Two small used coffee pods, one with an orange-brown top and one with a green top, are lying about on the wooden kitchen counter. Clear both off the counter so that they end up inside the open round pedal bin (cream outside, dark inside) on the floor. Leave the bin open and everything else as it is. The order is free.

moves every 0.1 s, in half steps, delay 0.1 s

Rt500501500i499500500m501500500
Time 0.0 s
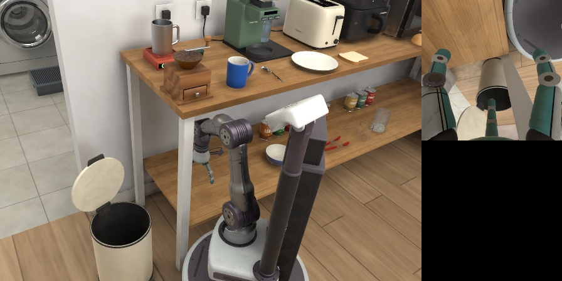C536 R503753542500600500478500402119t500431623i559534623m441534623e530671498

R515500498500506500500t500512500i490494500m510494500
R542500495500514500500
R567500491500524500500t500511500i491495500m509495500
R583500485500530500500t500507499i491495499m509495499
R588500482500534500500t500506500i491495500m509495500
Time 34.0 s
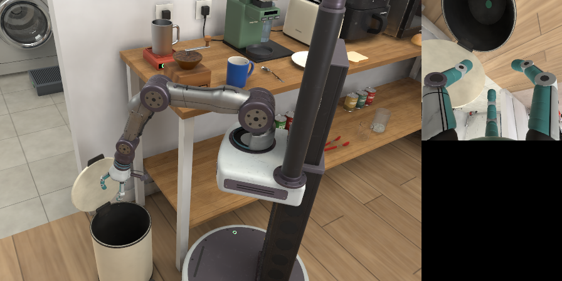C536 R426739497473596504450490414063t500462623i534519623m467519623e468633491

R503466500e500468500
R503468500e500468500
R501468501e499468499
R501462501e500464500
R501458501e500460500
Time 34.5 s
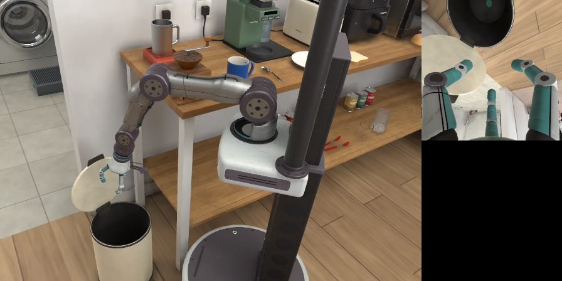C536 R427730497473596504450490414063t500462623i534519623m467519623e468624491

R501460501e500462500
R501464501e500466500
R501466501e500468500
R501468501e500468500
R501466501e500468500
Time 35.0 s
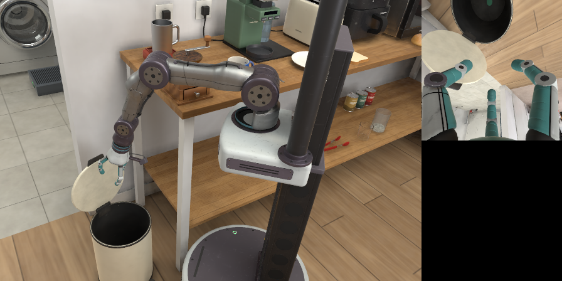C536 R427720497473596504450490414063t500462623i534519623m467519623e468614491

R501466501e499468499
R501464501e500466500
R501466501e499466499
R501466501e500468500
R501470501e499472499
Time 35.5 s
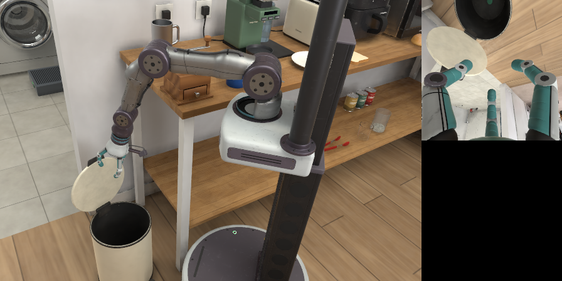C536 R426711498473596504450490414063t500462623i534519623m467519623e468604491

R503478500e499478499
R503488500e499488499
hold
hold
hold
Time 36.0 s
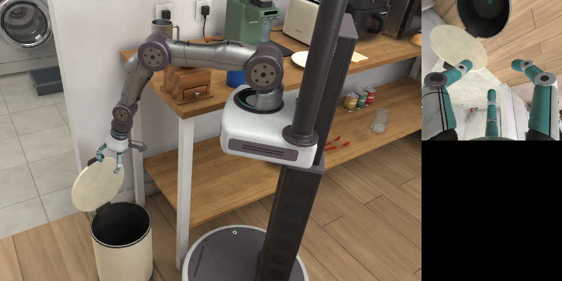C536 R427708497473596504450490414063t500462623i534519623m467519623e468601491

R507470522499506499500
R512440543498512496500
R513418560497516492500
R511408566497518489500
R510404570495518488500
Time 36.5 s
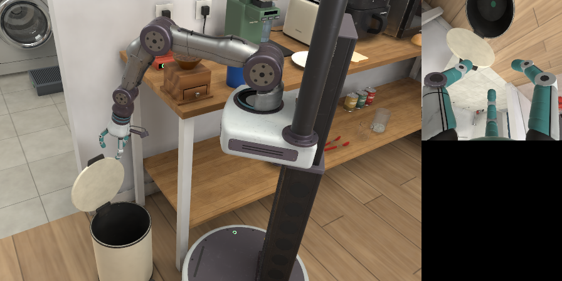C536 R428695506477597505442491419063t500462623i534519623m467519623e469592495

R508404572495518488500
R507402573495520488500
R508402575494520486500
R510404576494520486500
R514408577494520486500
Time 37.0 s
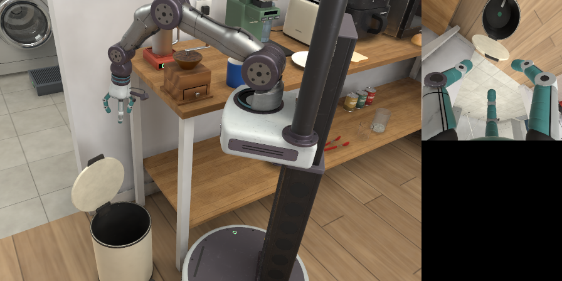C536 R430670524490599504428495430063t500462623i534519623m467519623e476577504

R520412577494520489500
R526416579494520489500
R537422579495522490500
R550428579494524492500
R561438579495526493500
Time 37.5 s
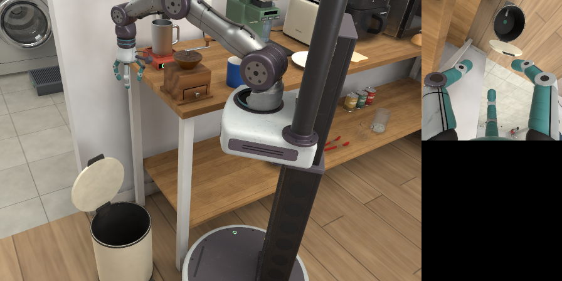C536 R437649544500600500416500445063t500462623i534519623m467519623e483573514

R571446577496526496500
R582454573499526499500
R590460567500526500500
R596468564501528501500
R596478564504528504500t500493500i505503500m495503500
